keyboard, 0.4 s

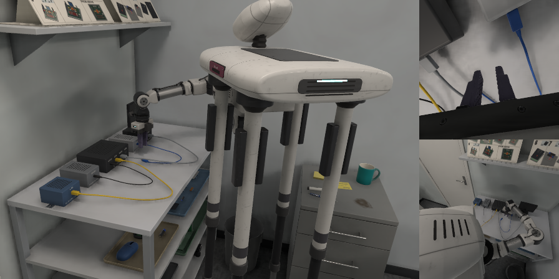R -297 617 1501, 0 100 0, 47 0 88, 23. Base. Camera 686, 2 36 93, 100 -4 0

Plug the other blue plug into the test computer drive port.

> d14 f11 s38 e6
